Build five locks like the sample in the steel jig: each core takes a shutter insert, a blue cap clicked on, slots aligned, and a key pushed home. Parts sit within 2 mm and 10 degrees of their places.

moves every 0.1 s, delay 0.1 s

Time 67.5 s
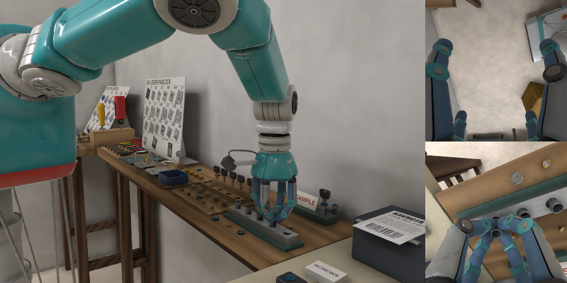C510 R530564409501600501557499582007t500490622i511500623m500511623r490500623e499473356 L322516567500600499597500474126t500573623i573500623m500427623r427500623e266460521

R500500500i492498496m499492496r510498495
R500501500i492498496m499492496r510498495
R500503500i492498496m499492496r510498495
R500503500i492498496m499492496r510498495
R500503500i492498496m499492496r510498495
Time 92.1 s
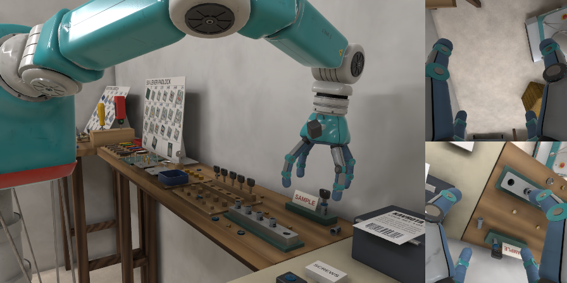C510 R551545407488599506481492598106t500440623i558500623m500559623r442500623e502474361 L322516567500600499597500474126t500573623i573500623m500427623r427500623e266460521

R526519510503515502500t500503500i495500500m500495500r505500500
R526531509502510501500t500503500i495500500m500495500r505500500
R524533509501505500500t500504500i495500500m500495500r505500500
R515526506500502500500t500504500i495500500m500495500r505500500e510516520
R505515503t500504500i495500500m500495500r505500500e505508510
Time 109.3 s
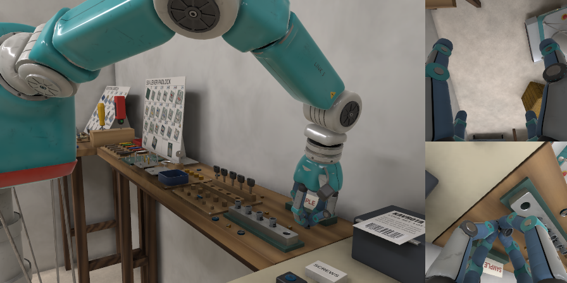C510 R545562403482595524450470582005t500494622i514500622m500513622r495500622e501476358 L322516567500600499597500474126t500573623i573500623m500427623r427500623e266460521

R487494490495510534500
R489496491495508526500
R491498493497505516500
R494498495498502507500
hold
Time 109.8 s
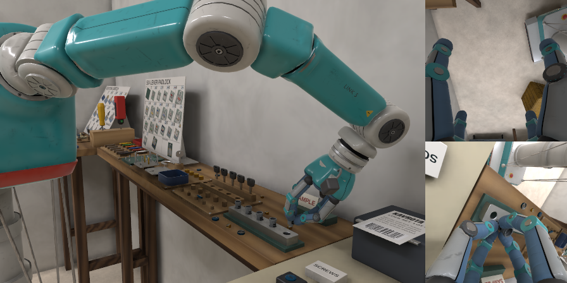C510 R539560400449583523474460588005t500494622i514500622m500513622r495500622e506484365 L322516567500600499597500474126t500573623i573500623m500427623r427500623e266460521

hold
hold
hold
hold
hold
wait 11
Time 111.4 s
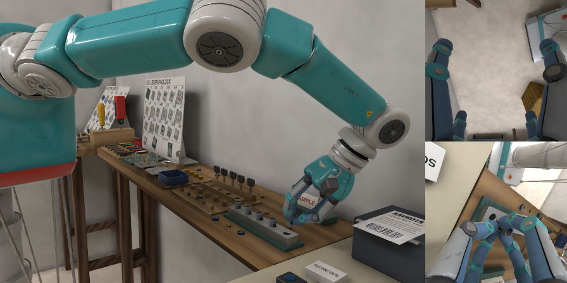C510 R539560399449583522474461588005t500494622i514500622m500513622r495500622e506484365 L322516567500600499597500474126t500573623i573500623m500427623r427500623e266460521

hold
hold
hold
hold
hold
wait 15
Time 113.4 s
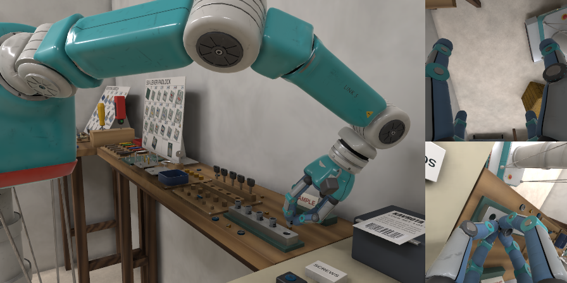C510 R539560399449583522474461588005t500494622i514500622m500513622r495500622e506484365 L322516567500600499597500474126t500573623i573500623m500427623r427500623e266460521

hold
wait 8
R500500500
R499502501501500501500
R499504501
R499504501
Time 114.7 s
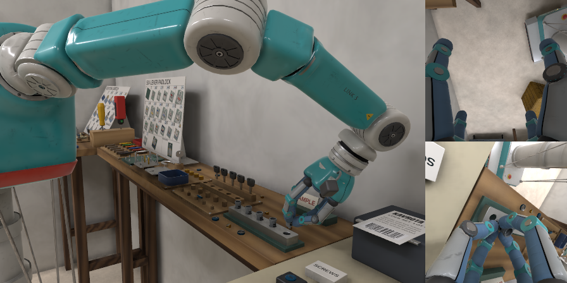C510 R539562400448582523475459588005t500494622i514500622m500513622r495500622e507485366 L322516567500600499597500474126t500573623i573500623m500427623r427500623e266460521

R498504501
R498504500
R499503500
R500502500
hold
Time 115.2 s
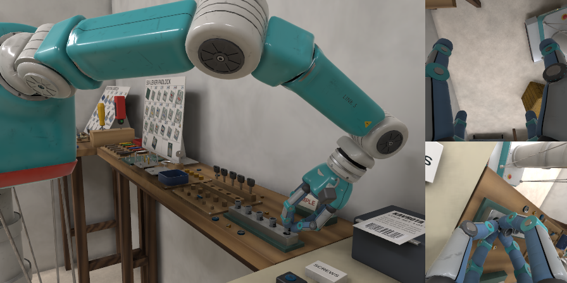C510 R539564400448582523475460588005t500494622i514500622m500513622r495500622e507486366 L322516567500600499597500474126t500573623i573500623m500427623r427500623e266460521

R500500499
R500500499
R500500500
R500500500
R500500500
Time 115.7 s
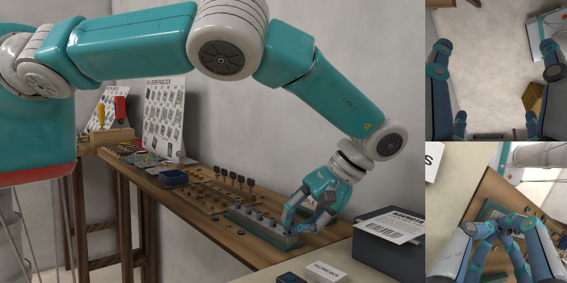C510 R539565400448582523475460588005t500494622i514500622m500513622r495500622e507486366 L322516567500600499597500474126t500573623i573500623m500427623r427500623e266460521

R499500499
R499500499
hold
hold
hold
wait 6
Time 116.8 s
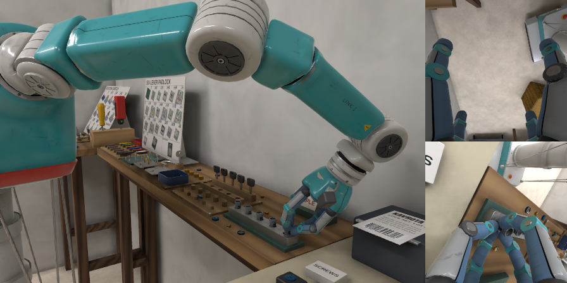C510 R539565400448582523475459588005t500494622i514500622m500513622r495500622e507486366 L322516567500600499597500474126t500573623i573500623m500427623r427500623e266460521

R500501499
hold
R500502499
R501503499r516500489
Rt500506496i489500495m500489495r510500493e502500504
R501502499t500497499i495500499m500496499r499500498
Rt500488501i504500501m500504501r489500500
R501501499t500488501i504500501m500505501r488500501
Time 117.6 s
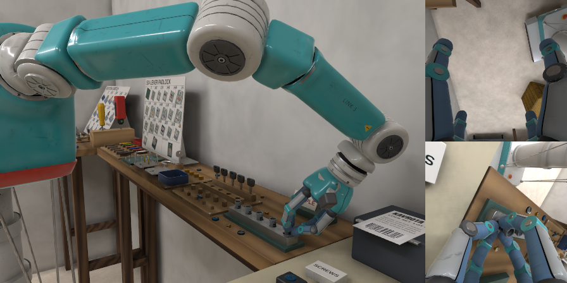C510 R539566400448582523475459588007t500494621i515500623m500514622r493500622e508486367 L322516567500600499597500474126t500573623i573500623m500427623r427500623e266460521

R500499499t500489503i504500501m500505501
R500497499r489500504
R500496500t500498501i501500500m500501500r489500504
R500495500r489500504
Rm500499500r492500502
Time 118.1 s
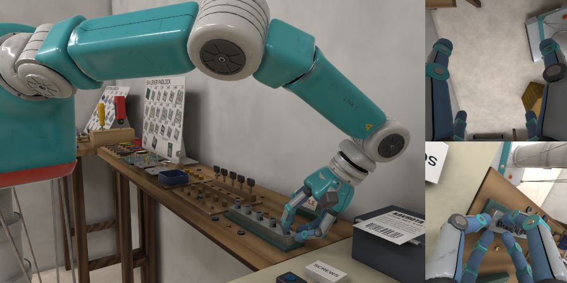C510 R539565400448582523475460588023t500482623i518500623m500519623r483500623e508486367 L322516567500600499597500474126t500573623i573500623m500427623r427500623e266460521

Rr499500500
Rr503500499
R500498500
R500497500t500499499i501500500m500502500r501500499
R501495499t500499500
R503492498
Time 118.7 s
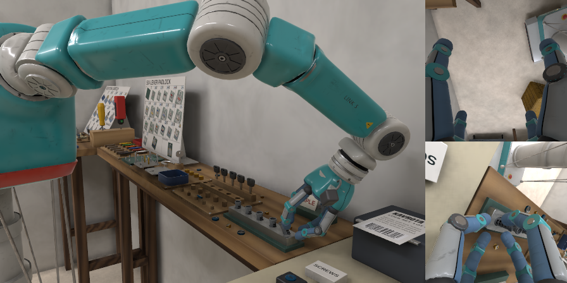C510 R539564400448582523475460588024t500481623i519500623m500519623r481500623e507486367 L322516567500600499597500474126t500573623i573500623m500427623r427500623e266460521

R504488498498501497500t500499500i501500500
R502485499495503494500
R497486501493506490500
R493489503491507488500
R491491505490508486500
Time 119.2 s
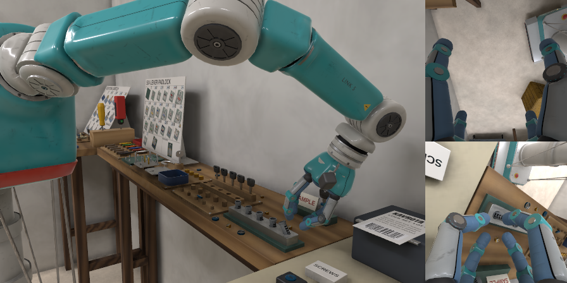C510 R540559400458589519477469592026t500480623i520500623m500520623r480500623e503478361 L322516567500600499597500474126t500573623i573500623m500427623r427500623e266460521

R491492505490509486500
R490493505491509486500
R490495505492509486500
R491499505492509486500
R493503504493509486500
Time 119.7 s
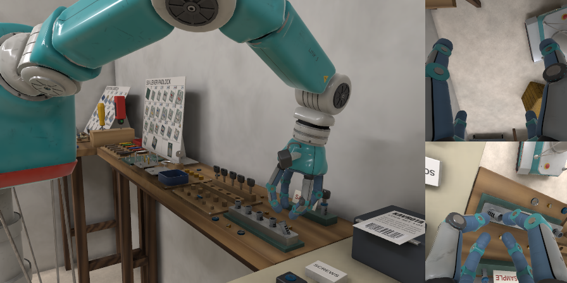C510 R535557402485599507487491599026t500480623i520500623m500520623r480500623e497471354 L322516567500600499597500474126t500573623i573500623m500427623r427500623e266460521

R496504502495507489500
R498503500497504493500
R499501500498502496500
hold
hold
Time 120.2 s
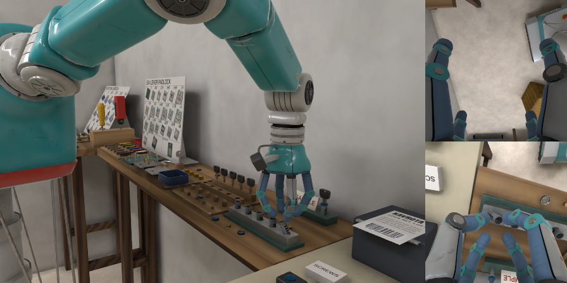C510 R534559403500600500496500600026t500480623i520500623m500520623r480500623e496470353 L322516567500600499597500474126t500573623i573500623m500427623r427500623e266460521

hold
R499501499
R499504499500498501500
R498509499500496501500
R498512499500495500500
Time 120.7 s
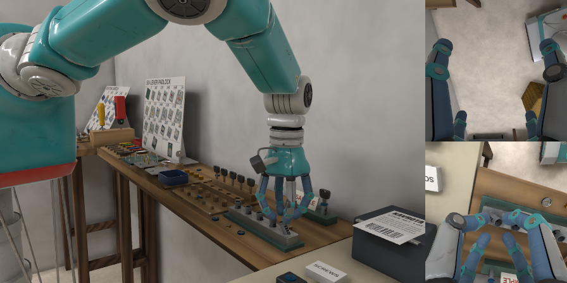C510 R533561402499600500493500600026t500480623i520500623m500520623r480500623e496471354 L322516567500600499597500474126t500573623i573500623m500427623r427500623e266460521

R498510499500496500500
R499505499
hold
hold
Rt500504500i496500500m500497500r503500500
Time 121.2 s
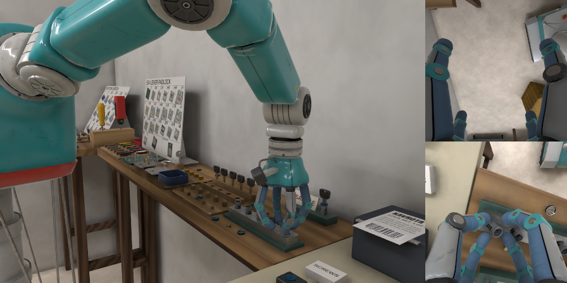C510 R533564402499600500490500599026t500480623i520500623m500519623r480500623e497472354 L322516567500600499597500474126t500573623i573500623m500427623r427500623e266460521

Rt500505500i495500500m500496500r504500500
Ri495500500m500496500r504500500
Rt500505500i495500500m500496500r504500500
Rt500505500i495500500m500495500r504500500
Rt500505500i495500500r504500500
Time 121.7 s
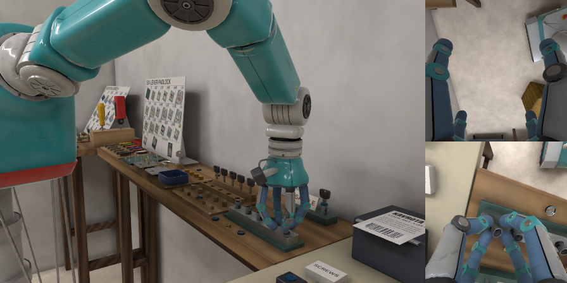C510 R533565402499600500489500599014t500487623i514500623m500514623r485500623e497472354 L322516567500600499597500474126t500573623i573500623m500427623r427500623e266460521

Rt500505500i494500500m500495500r505500500
Rt500500499i494500500m500500499r500500499
Rt500502498i496500498m500496498r504500498
Rt500506496i492500494m500491495r509500495
Rt500507497i492500494r510500495
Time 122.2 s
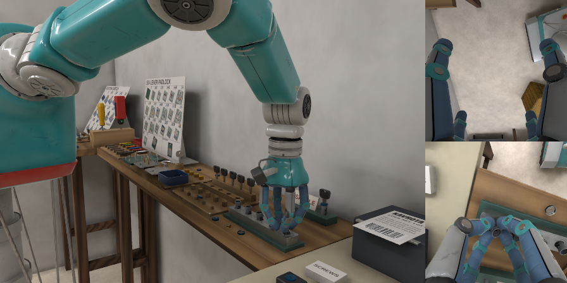C510 R533565402499600500489500599010t500489623i510500623m500512623r486500623e497472354 L322516567500600499597500474126t500573623i573500623m500427623r427500623e266460521

Rt500505498i495500496m500493497r508500496
hold
R500497500i495500498
R501496499i495500498m499494497
R503494498
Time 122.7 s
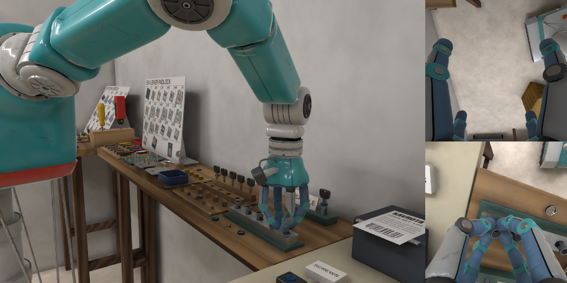C510 R533564402499600500489500599009t500489623i510500623m500512623r486500623e497472354 L322516567500600499597500474126t500573623i573500623m500427623r427500623e266460521

R504493497
R503493498
R502495498
R501496499
Rt500505498m499495498r509500496
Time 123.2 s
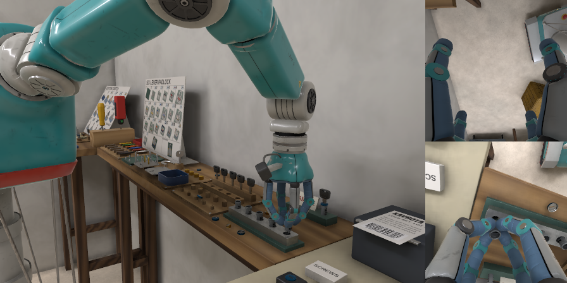C510 R535562401499600500489500599008t500490623i509500622m500511622r487500623e496471354 L322516567500600499597500474126t500573623i573500623m500427623r427500623e266460521

Rm499495498
Rm498494498
Rm498494497
Rm498494497
Rt500505497i495499498m498493497r510499496
R500499499502500504500t500506497m498494497r510499495
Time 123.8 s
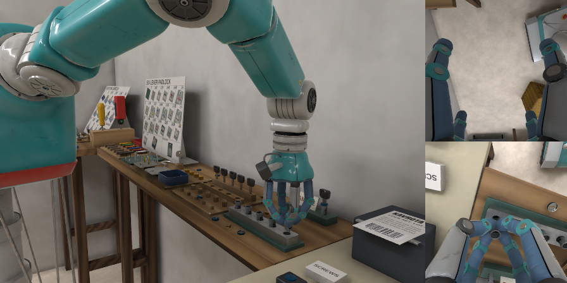C510 R535562401499600500489500599007t500490623i509500622m500511622r487500623e496471354 L322516567500600499597500474126t500573623i573500623m500427623r427500623e266460521

R500500498504500508500i495499497m498493497r510499495
R500501498503500507500i495499497m498493497r510499495
R499502499i495499497m498493496r511499495
R499502500i495499497m498493496r511499494
R499501500i495499497m498492496r511499494
